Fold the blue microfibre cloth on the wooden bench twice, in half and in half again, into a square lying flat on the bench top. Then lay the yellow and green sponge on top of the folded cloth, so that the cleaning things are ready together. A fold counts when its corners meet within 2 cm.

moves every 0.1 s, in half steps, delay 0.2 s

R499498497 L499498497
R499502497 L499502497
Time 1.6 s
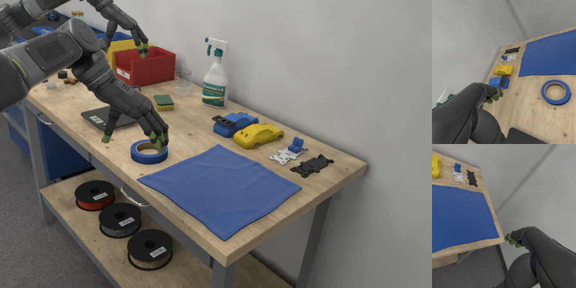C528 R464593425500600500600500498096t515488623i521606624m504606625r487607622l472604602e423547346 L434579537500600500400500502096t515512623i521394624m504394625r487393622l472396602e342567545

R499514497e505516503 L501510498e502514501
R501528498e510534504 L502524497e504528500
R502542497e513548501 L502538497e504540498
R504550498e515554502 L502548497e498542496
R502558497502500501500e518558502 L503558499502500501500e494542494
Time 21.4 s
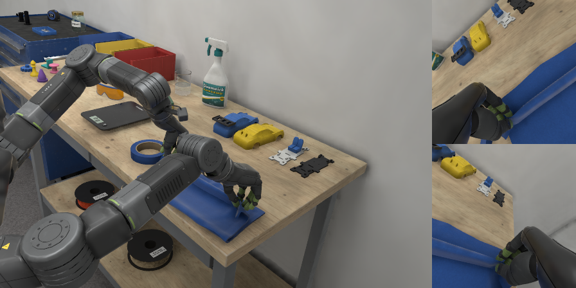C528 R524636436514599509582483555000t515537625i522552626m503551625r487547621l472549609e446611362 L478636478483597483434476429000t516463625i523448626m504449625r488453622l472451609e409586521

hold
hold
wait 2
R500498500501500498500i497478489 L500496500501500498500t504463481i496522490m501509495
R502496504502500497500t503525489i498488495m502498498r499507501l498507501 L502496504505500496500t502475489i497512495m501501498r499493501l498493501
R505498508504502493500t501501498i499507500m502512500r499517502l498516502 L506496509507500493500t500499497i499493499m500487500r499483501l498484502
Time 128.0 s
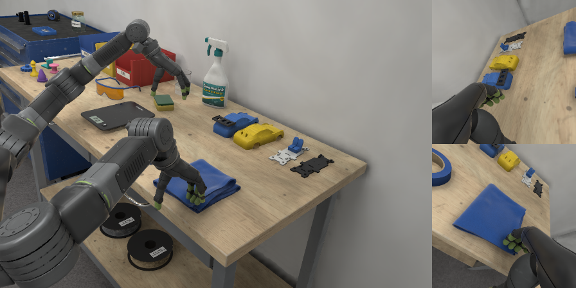C528 R485639436489599491575514564081t515499624i521595625m503595625r487595621l472596607e442598351 L467616553500600500400500500090t515506625i521401625m504401626r487401622l472400605e382614545

L481512561502486501500
L481510561500486500500
Ri501500500 L482508562500486500500
L484510563503486499500
Rm500500499 L484510563503486499500
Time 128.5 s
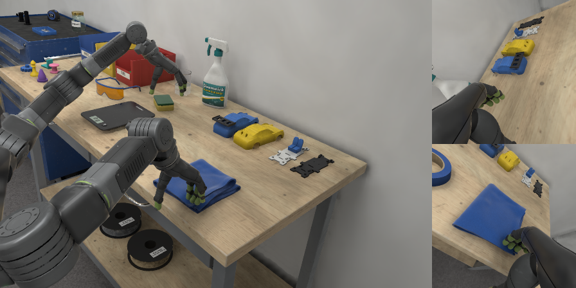C528 R485639436489599492575514564080t515499624i521594626m504594626r487595621l472596607e442598351 L463619569500600500401500488090t515506625i521401625m504401626r487401622l472400605e380615545

L483512565500484500500
L483510565500484500500
L483512565502486501500
L484510559503488499500
Ri500501499 L488510549501488498500
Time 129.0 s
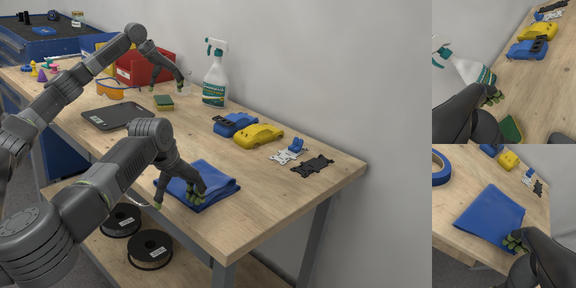C528 R485639436489599491575514564080t515499624i521594626m504594625r487595621l472596607e442598351 L460623586500600500403500475090t515506625i521401625m504401626r487401622l472400605e382614545

L492506535501492498500
L494502520502496501500
Ri499500500 L496498507502498501500
L496496500
hold
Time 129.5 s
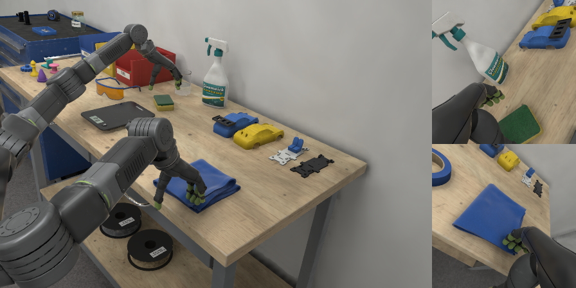C528 R485639436489599491575514564081t515499624i521595625m504594625r487595621l472596607e442598351 L458625596499600500405500468090t515506625i521401625m504401626r487401622l472400605e384611544

hold
hold
Rm499500501 L497506498
Ri500500501 L497516498
L497528498
L498532499
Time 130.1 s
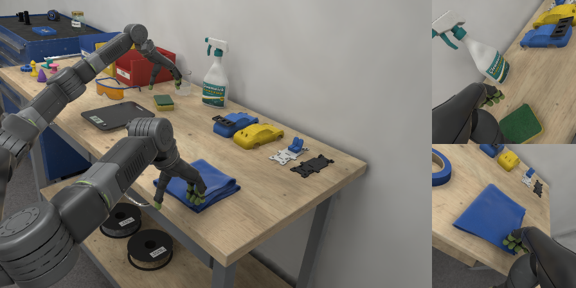C528 R485639436489599492575514564081t515499624i521595625m504595625r487595621l472596607e442598351 L458626596500600501405500468090t515506625i521401625m504401626r487401622l472400605e383613544

L496536500
Ri501500500 L496536500
L495536497
L498536496
Ri500500499m500500499 L498530496
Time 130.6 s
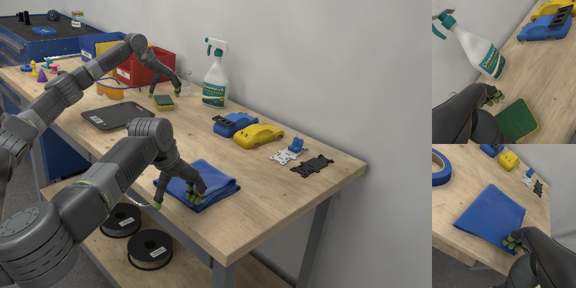C528 R485639436489599491575514564080t515499624i521594626m503594626r487595621l472596607e442598351 L458635597499600501405500468090t515506625i521401625m504401626r487401622l472400605e380619546

L498522496
L498510496
R498498496m501500500
hold
hold
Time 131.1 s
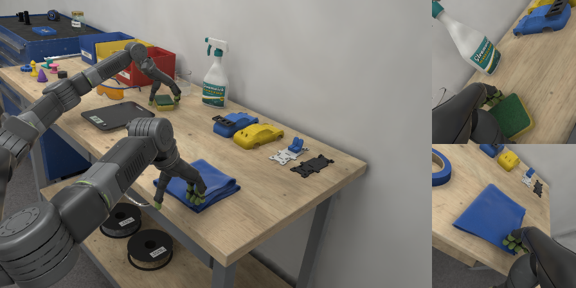C528 R485639436489599491575514564080t515499624i521594625m504594625r487595621l472596607e442598351 L458642597499600501405500468090t515506625i521401625m504401626r487401622l472400605e378622546

hold
Lt500496500i500506500m500505500r500505500l500504502
Lt500490500i500511500m500510500r500510500l500509504
Rm500500501 Lt500490500i500511500m500511500r500511500l500510504
Ri500500501 Lt500491500i500511500m500511500r500511500l501511502
Rm499500501 Lt500491500i500512500m500512500r500511500l501511501
Lt500491500i500505500m500510500r500510500l500505500
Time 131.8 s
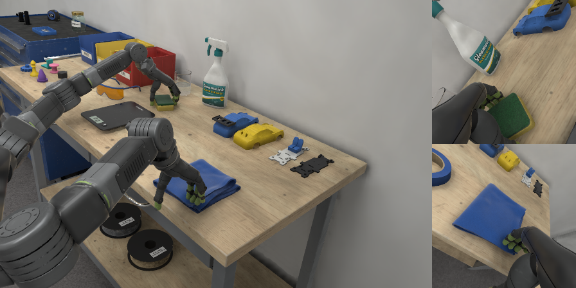C528 R485639436489599491575514564081t515499624i521594625m504595625r487595621l472596607e442598351 L458642597499600500405500468069t515496625i521412625m504411626r487411622l472410609e378622546

Lt500491500i500505500m500505500r500505500l500504500
Lt500491500i500504500m500504500r500504500l500503500
Rm500500499 Lt500499499m500502499r500506500l500506500
Lt500494499i500506499m500505499r500507500l500506500
Ri500500499 Lt500489499i500508499m500505499r500507499l500505500
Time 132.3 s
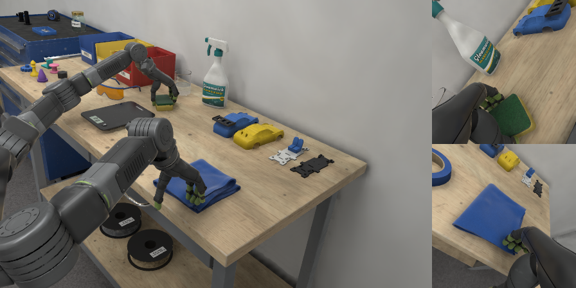C528 R485639436489599491575514564080t515499624i521594626m504595626r487595621l472596607e442598351 L458642597499600500405500468054t515489625i521420626m504421626r487421622l473420609e378622546

Lm500505499l500504500
Lt500488499i500507499m500505499r500505499l500503500
Lt500488499i500507499m500506499r501506500l500504500
hold
Lt499491500i500505500r500505500l500503500
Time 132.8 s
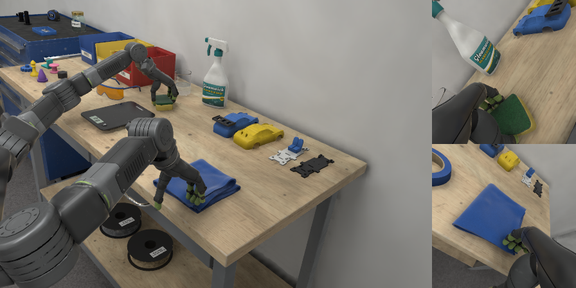C528 R485639436489599491575514564081t515499624i521594625m504594625r487595621l472596607e442599351 L458642597499600500405500468046t516487624i521426625m504426625r487427622l472427609e378622546

Lt499494500m500503500r500505500l500503500
Lt499496499i500503500
L499488497t499496499m500503500r500505499l500503500
L500478496
Ri500500501m500499501 L499464494t499495500i500502500
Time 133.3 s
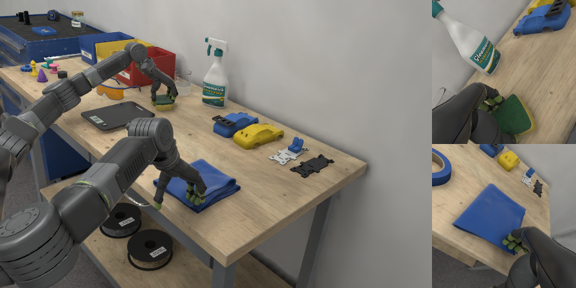C528 R485639436489599491575514564081t515499624i521594625m504594625r487595621l472596607e442599351 L458642597499600500405500468045t517488624i521428625m504428625r487431623l472431609e378622546

L498454492
L499450490e519480496
Re497494508 L501452487t499494500
L504460479500502500500e512484496
Ri499499500e497496508 L504458472501504498500i500502500m500501500
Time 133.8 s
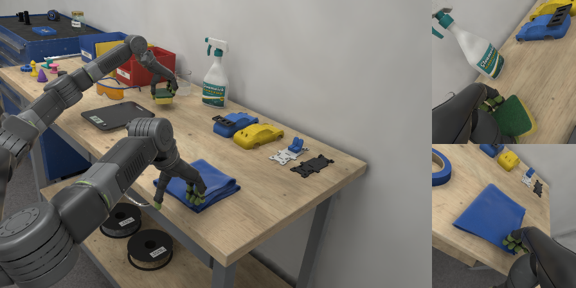C528 R485639436489599491575514564080t515499624i521594626m504594626r487595621l472596607e442598351 L458633595500600500405500468047t516490624i521428626m504429625r487432622l472433609e381617545

Rm500501499 L503470464499506502500e512500496
Ri500500499e496490507 L507458459500508500500t499494500
R498508496499500502500 L506476457499510502500e511506497
Re496488507 L509468456501510498500
L503490462499508502500
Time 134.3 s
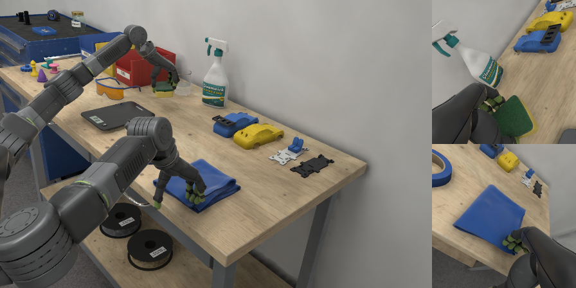C528 R485639436489599491575514564080t515499624i521594625m504594625r487595621l472596607e442597351 L460624588499600500404499472048t516491625i521427626m504429626r487432622l472433609e381613545

L504486472500506500500
L499492483
hold
hold
R499500497
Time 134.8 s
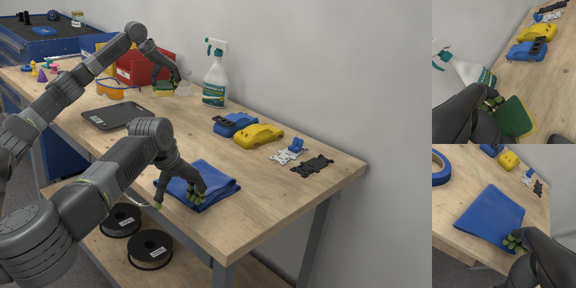C528 R485638436489599491575514564081t515499624i521594625m504595625r487595621l472596607e442598351 L461621581500600501402500478048t516491625i521427626m504429626r487432622l472433609e382615545

hold
L496496495
R498496499 L498496492500502500500
R498494499i500500501m500500501 L499496487
R498492499 L503496481500504500500
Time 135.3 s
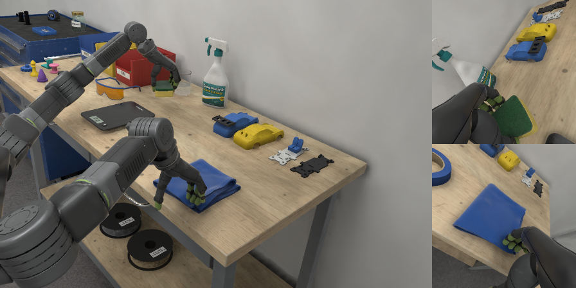C528 R485639436489599491575514564081t515499624i521594625m504595625r487595621l472596607e442598351 L461621581499600501402500478048t516491625i521427626m504429626r487432622l472433609e381616545

R498490499 L505494473500506500500
R497486498 L507492462500506500500
R498482496 L508490453500508500500
R499480494 L509490444500510500500
R500478496501500498500 L511490438498512499500
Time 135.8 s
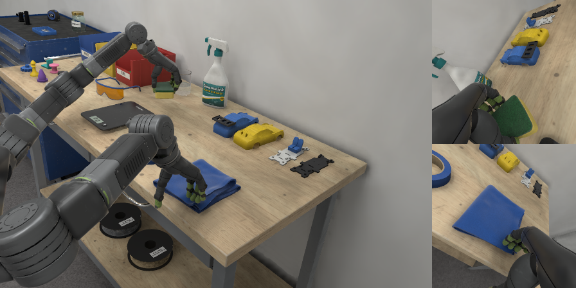C528 R485636436489599491575514564080t515499624i521594626m504595626r487595621l472596607e442597352 L462620573499600501401499483048t516491625i521427626m504429626r487432622l472433609e381616545

R499476497 L513490430498514499500
R498474496501500498500 L514490429500516500500
R498476496501500498500 L514492429500516500500
R500480493 L513494430500516500500
R501480491502500497500 L515494431498516499500
